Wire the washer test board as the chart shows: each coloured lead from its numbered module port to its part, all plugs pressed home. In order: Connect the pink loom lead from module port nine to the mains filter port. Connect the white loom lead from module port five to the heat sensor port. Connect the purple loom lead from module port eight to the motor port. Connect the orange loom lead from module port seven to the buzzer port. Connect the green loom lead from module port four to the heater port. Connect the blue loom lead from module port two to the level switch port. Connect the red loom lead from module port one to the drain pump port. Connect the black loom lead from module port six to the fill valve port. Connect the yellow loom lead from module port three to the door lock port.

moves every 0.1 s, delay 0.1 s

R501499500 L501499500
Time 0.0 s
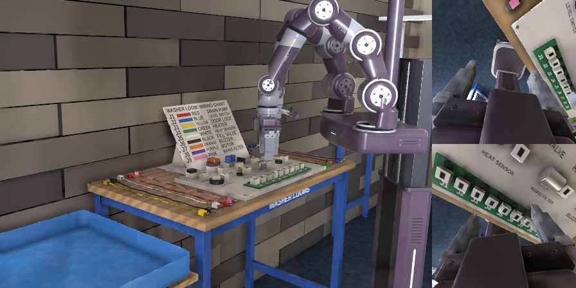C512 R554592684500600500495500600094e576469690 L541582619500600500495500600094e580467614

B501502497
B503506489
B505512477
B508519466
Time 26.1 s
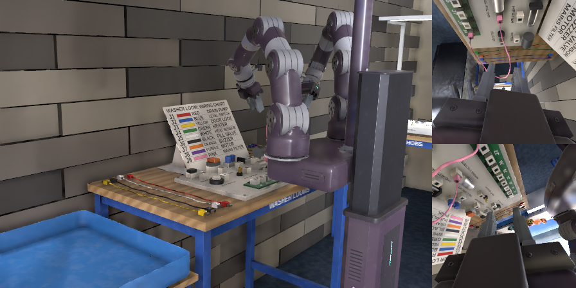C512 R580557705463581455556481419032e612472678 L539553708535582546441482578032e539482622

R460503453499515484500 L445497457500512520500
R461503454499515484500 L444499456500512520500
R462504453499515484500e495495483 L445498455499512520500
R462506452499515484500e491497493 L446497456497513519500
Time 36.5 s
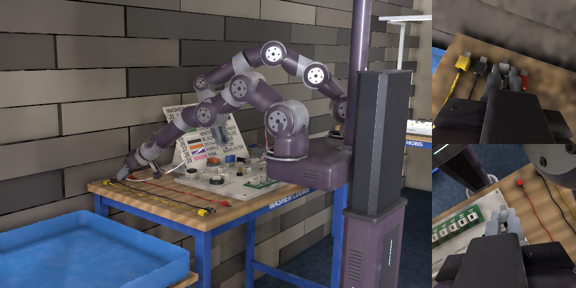C512 R506576643529581449414500450017e551499663 L410618680435564540552500585017e497547622

R500480502 L509471496
R502471503 L513459493
R505468505500499501500 L516453491500499499500
R512472511502494508500 L519452490501495492500
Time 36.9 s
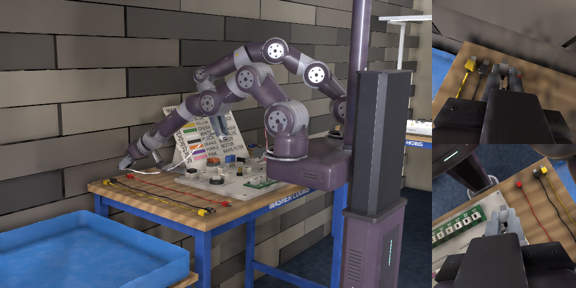C512 R507565644529581449414499449017e554495663 L414602678434564540552499586017e502532618

R518480517503488516500 L524454490502490485500
R523486521503486520500 L533456490502488481500
R527490522503486520500e522481501 L540459491503488480500e514446496
R529494522504486520500e542473500 L544463494503489481500
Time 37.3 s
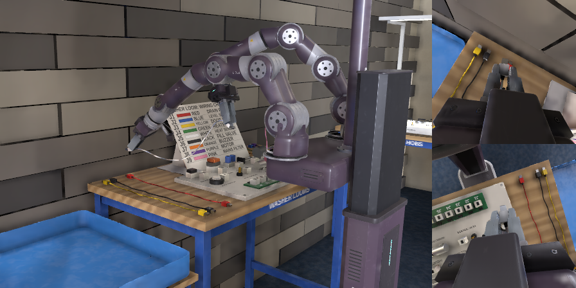C512 R514559651516588456426482436017e565484663 L424585673444576534538487592017e505511617

R529497522504487521500 L546467496503489481500
R529497522504487521500 L547471498503488480500
R527497521504486520500 L548476498503488480500
R527497521505486519500 L550476499503488481500
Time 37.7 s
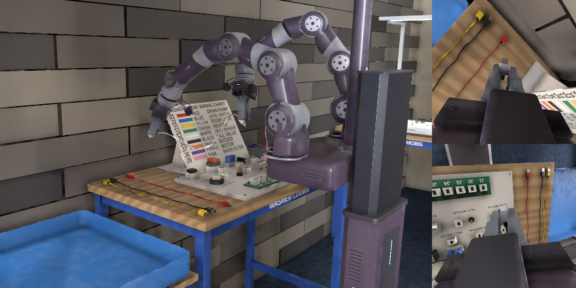C512 R528558662493593463452464420017e589472662 L446570671463588529512474596017e516492613

R528497520504487519500 L551477499503488480500
R528497519504486520500 L553479502503489480500
R528498519504486520500e531493493 L555482506503489481500e509493497
R527498520504486519500e525495493 L556487511504488482500e517493496
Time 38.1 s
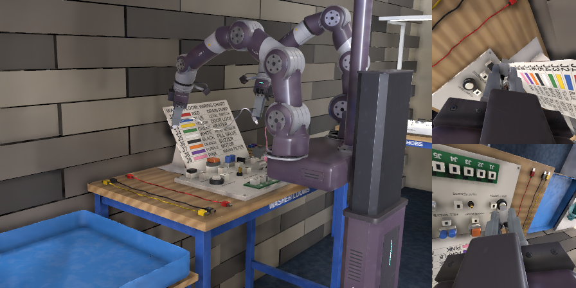C512 R540557670472589465482460410017e605468659 L469561672484595528487470594017e525485609

R527497520504486519500e520498494 L555491516506488483500e516492497
R528498520504485517500e512499496 L555494519506488483500
R528501519505483515500e504500500 L555495521506488482500e513490500
R528508519506480512500 L555495522506488482500
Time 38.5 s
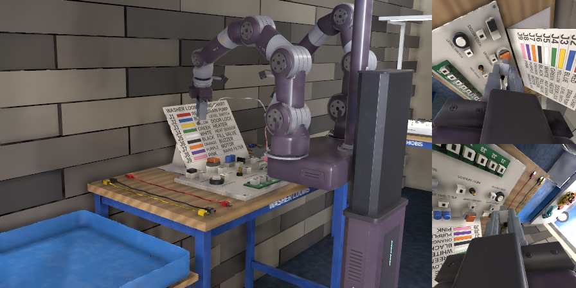C512 R552556679457582463514465407017e612468657 L492558679501594534462469587017e532481608

R526515517507479510500 L555495522505488481500
R522523514507479509500 L556497522504489480500
R517529510507479509500 L555502522504489479500
R510532506507479510500 L552512520503490478500
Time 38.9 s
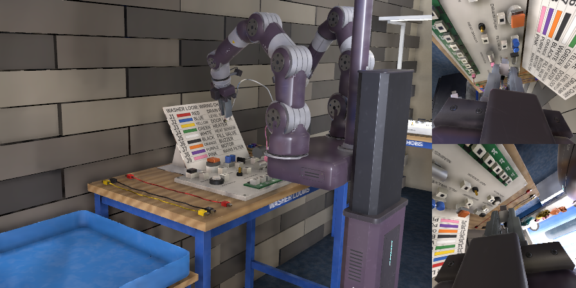C512 R562566685457580458547480414017e608471666 L516558689520589541440478577017e536480610

R504534502508479510500 L546523517502491477500
R501535501508479510500 L533535513502490478500
R500536501507480509500 L520545509503489481500
R500536500505488506500e485519530 L509549504503493488500
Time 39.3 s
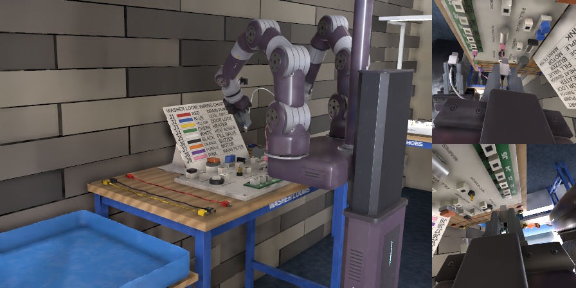C512 R563580686459578453571496430017e604476677 L531570695539580546427496568017e535485615

R500535499 L501550500
R500532498501500500500 L498547498
R500527498 L498543497
R501522498 L499536497
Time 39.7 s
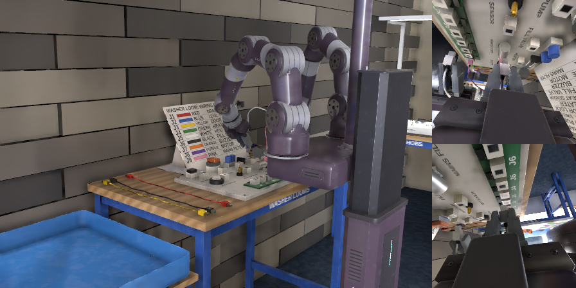C512 R563595686460578452576500435017e598485689 L531591696543576549424500565017e530497623

R501518498 L499528498
R501510498 L500516498
hold
hold
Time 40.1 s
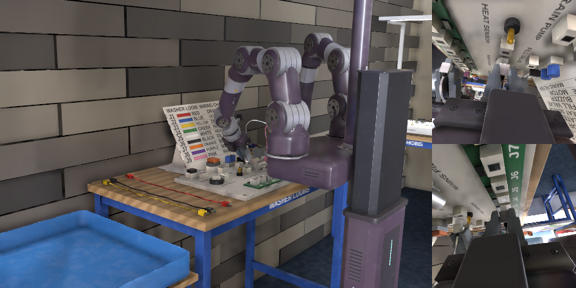C512 R563602686460578453576500435017e596491694 L531601695542576549424500565017e528504627

L500499499
hold
hold
R499499498
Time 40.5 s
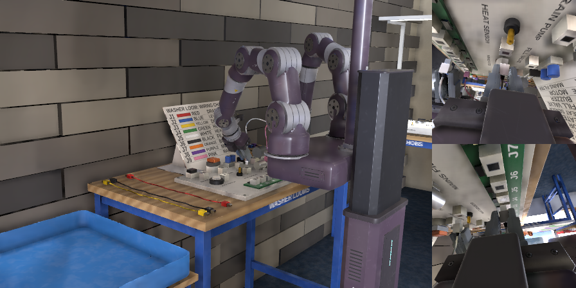C512 R563601686460578453576500435017e596491694 L531601695542576549424500565017e528505627

R498499498 L499499498
hold
hold
hold
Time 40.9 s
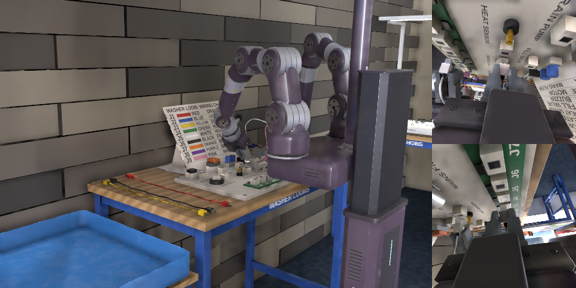C512 R563601686460578453576500435017e596491693 L531601695542576549424500565017e528505627

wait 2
R501501498 L500501499
R502504497 L500505498
R502508497 L500509497
R502510498500500500500 L500512498
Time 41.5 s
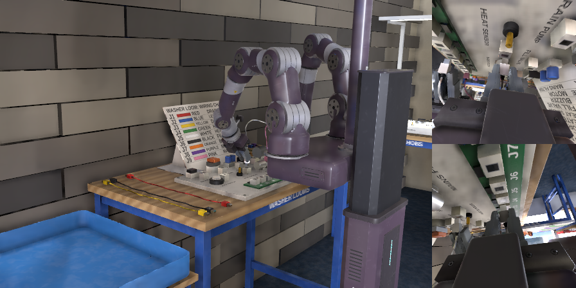C512 R563604685460578453576500435017e596492694 L531604695542576549424500565017e527506628

R501511499 L500513498
R500512500 L500514499
R501512499 L500512499
R501508499
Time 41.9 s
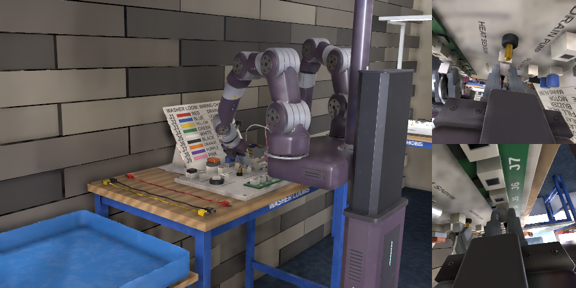C512 R563608685459578452576500435017e595495697 L531607694543575550424500565017e526509629

hold
L500507500
hold
hold
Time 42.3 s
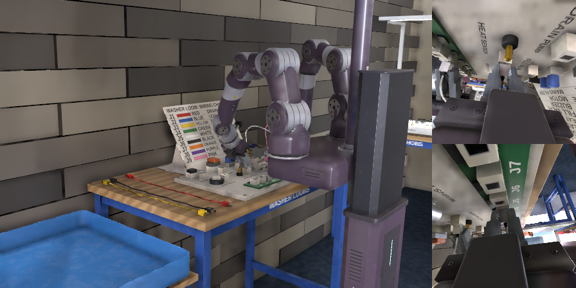C512 R563608685458578453576501435017e595497698 L531607694543575550424500565017e526510629

hold
R501502499 L500504500
R501500499500500499515 L500501499498499501514
R501500499500499499509 L500500499499499501509
hold
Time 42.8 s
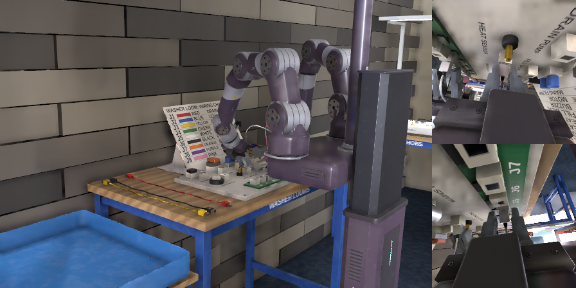C512 R564609685459578452576500435026e595497698 L530608695542576550424500565026e526509628

R500499499501500499500
R501496500 L500497498
R507486506 L497486495
R513473514 L493473492
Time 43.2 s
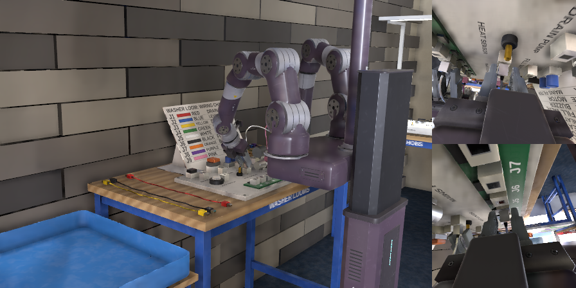C512 R564607686460578452576500435026e595496697 L530606694542576550424500565026e526509628

R518461521 L494460491
R521453524500500500506 L496450493500500500506
R521447523 L498443497
R517443520 L499440500
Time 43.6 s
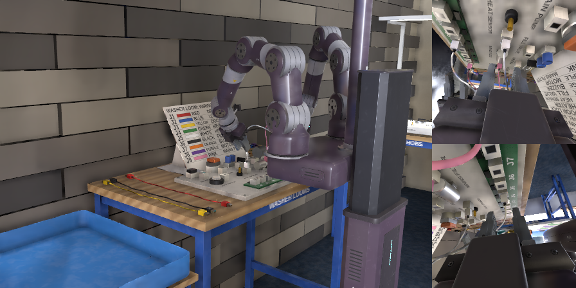C512 R573586697459578453576501434032e606482689 L528585692541576550423499564032e529493619

R510441513 L500441501500500501500
R504441508 L502445502500500502500e515479480
R502449509 L505453505500499502500
R501461511 L506463507501498502500
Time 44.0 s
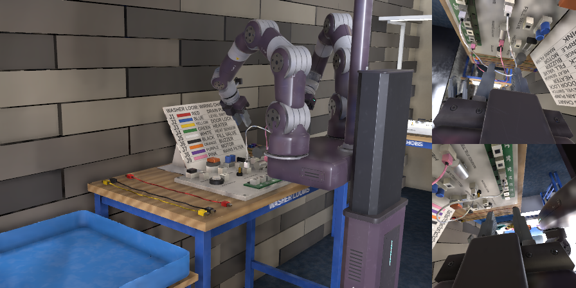C512 R576564701459579454576501434032e610474679 L528564693539577551423497564032e534485613

R500479508 L504479506
hold
hold
hold
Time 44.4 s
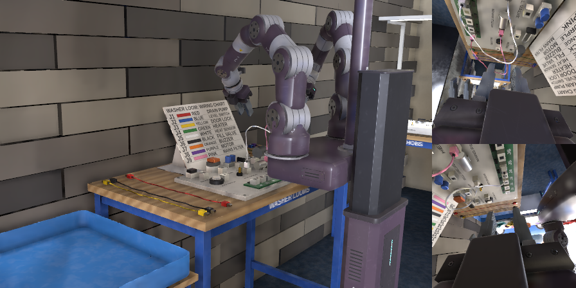C512 R576557704460578453576500435032e610472676 L530557695537577552422496563032e537482610

hold
hold
R501499498 L500499498
hold
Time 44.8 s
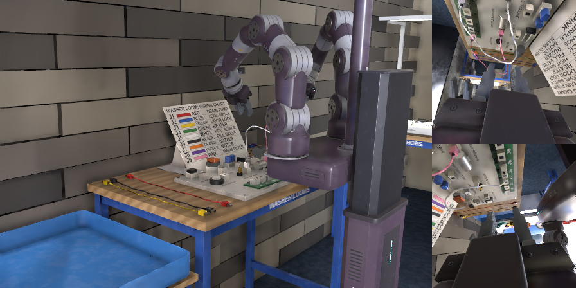C512 R576557704459578453576500435032e610472676 L529556695538577552422496563032e537482610

L501500498
L501500498
hold
hold
B500498500
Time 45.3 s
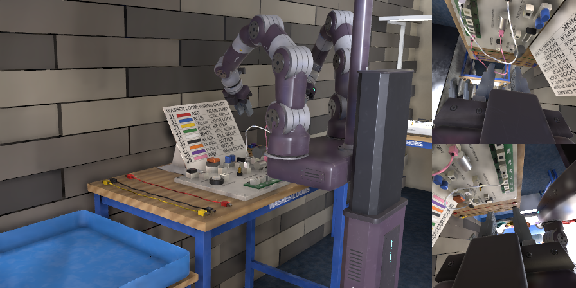C512 R576557704459578453576500435032e610472676 L530557694538577552422496563032e537482610

B500490500
B500480500
B501469501
B501460501
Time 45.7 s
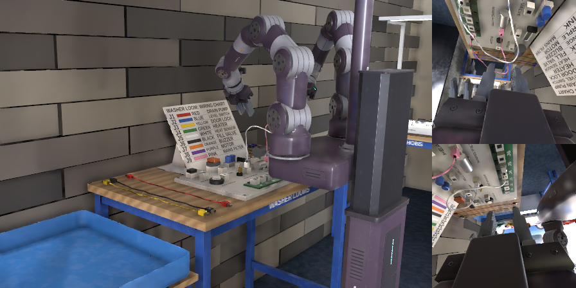C512 R578557706460579453576500435032e613472680 L532557697538576552422496563032e540482613

B501452501
B501445501
B501439502
B501436502
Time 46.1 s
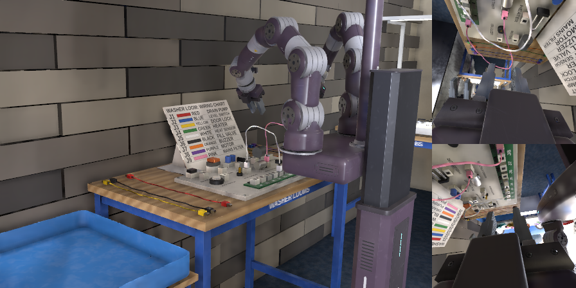C512 R592557723460578453576500435032e626472695 L545557713538577552422496562032e553482629

B501435502
B502435502
B502436501
B501440501
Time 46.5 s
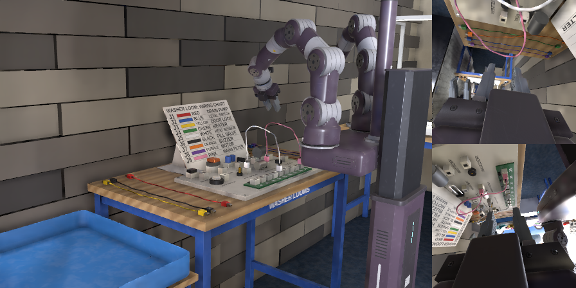C512 R610557745460578452577500436032e644472717 L563557734537577552422496562032e571482650

B501446502
B501453501
B500461501
B500470501
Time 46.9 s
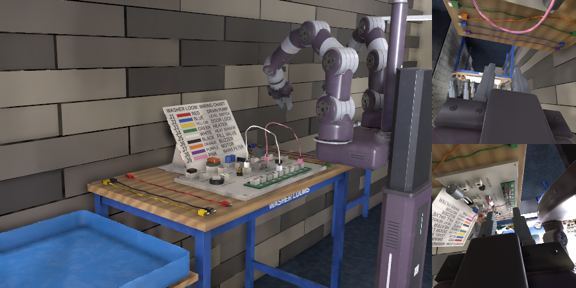C512 R627557765460578452577500436032e662472738 L580557755537577552421496562032e589482671

B501480501
B501491500
hold
hold
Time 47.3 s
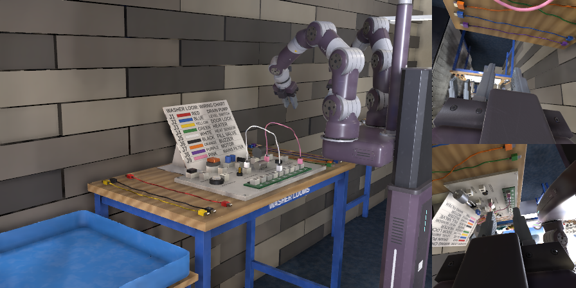C512 R631557771460578452577500436032e665472743 L584557760537577552421496561032e593482675

hold
hold
hold
hold
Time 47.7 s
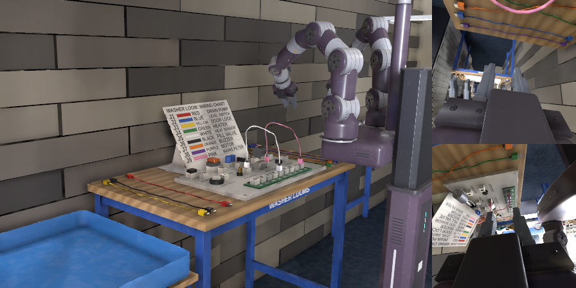C512 R631557770460578452577500436032e665472743 L584557760537577553421496561032e593482675

hold
hold
R497497500496513502500 L501500498500503505500
R495496503491526504500e504501498 L502501497501506509500e504493500
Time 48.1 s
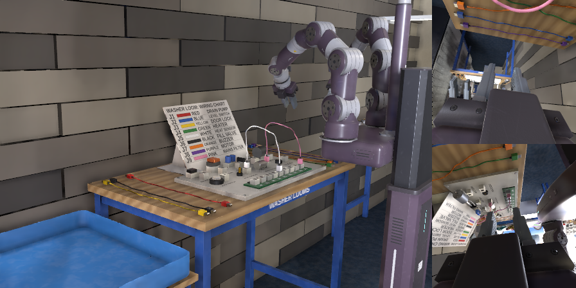C512 R631557770460578452577500436032e665472743 L584557760537577552421496561032e593482675

R495496505489530505500e509501497 L503500497501507511500
R495497505489530505500e508500494 L503499497500507511500
R494497505489530505500e507499492 L502499497500507511500
R494496506490530505500e506498490 L502500497501507511500
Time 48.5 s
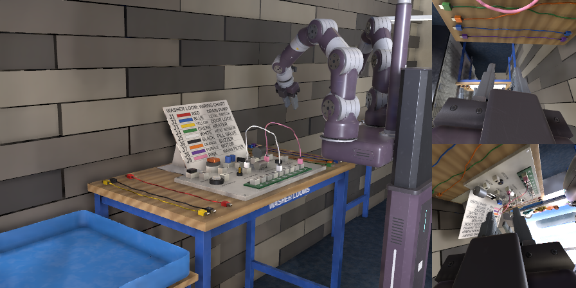C512 R628556773434567465539490408032e669472741 L585557759529582550431482570032e595479674

R494496507491528504500e504497490 L504501496501509513500
R493496508491525504500 L506502495501511515500
R494496509491523504500 L506501496501511515500
R494496510491524504500 L506501496501512516500
